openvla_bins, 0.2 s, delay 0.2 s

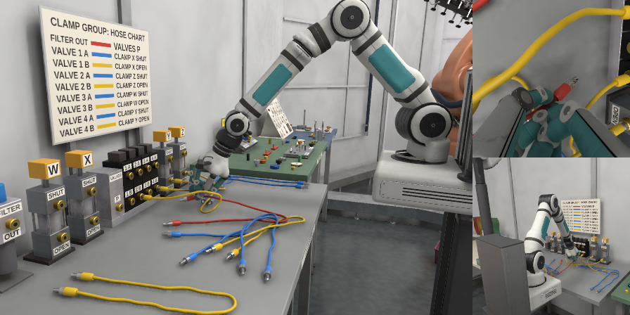R -117 113 1093, -47 85 24, -17 -35 92, 14, tips 0 -10 147, -20 7 93, 16 21 146, -2 8 145, 12 4 124. Base. Camera 393, 1 -98 -22

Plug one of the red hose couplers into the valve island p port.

129 113 125 128 128 128 0 128 128 128 128 128 128 128 128 128 128 128 128 128 128 128 128 128 128
